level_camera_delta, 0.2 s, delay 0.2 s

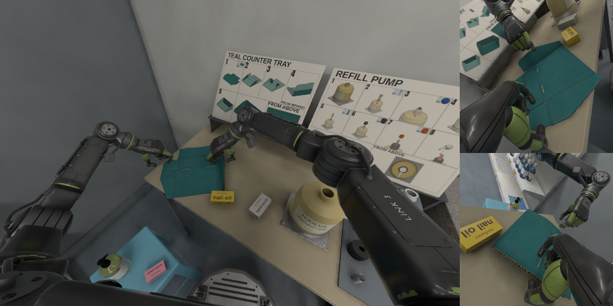R -34 481 420, 0 100 1, -98 0 -21, 28, tips 16 17 110, 17 76 111, 7 43 68, -10 41 59, -21 40 54. L -288 501 429, 12 99 3, -96 12 -24, 27, tips 16 -18 111, 16 -77 114, 6 -43 74, -9 -40 66, -22 -39 59. Base. Head 8 45. Camera 1342, 0 71 70, 100 0 0

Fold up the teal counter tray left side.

R487477499500523500543t499471513i498530512m500500506r500499504l500500504 L500506500500500500496t500496496i501506493m500500499r500500499l500500499 E499500
